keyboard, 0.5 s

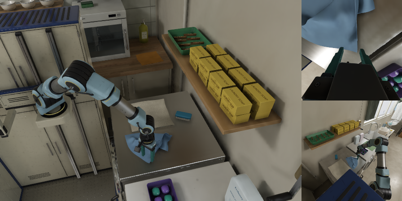R -50 985 723, -2 100 2, 79 3 -61, 48. Camera 1023, -2 64 77, 100 4 0

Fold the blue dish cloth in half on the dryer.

> a2 f21 s2 e2
